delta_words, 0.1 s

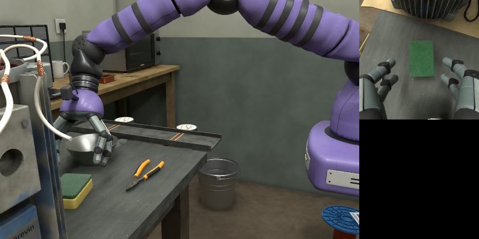R -223 275 637, -5 87 -50, -99 0 11, 88, tips 18 -52 147, 18 52 147, -18 52 147, -18 -51 147. Camera 348, 0 29 96, 100 1 0

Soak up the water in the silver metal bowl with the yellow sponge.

R left 5 down 26 near 5 open 1t500500500i500500500m500500500r500500500
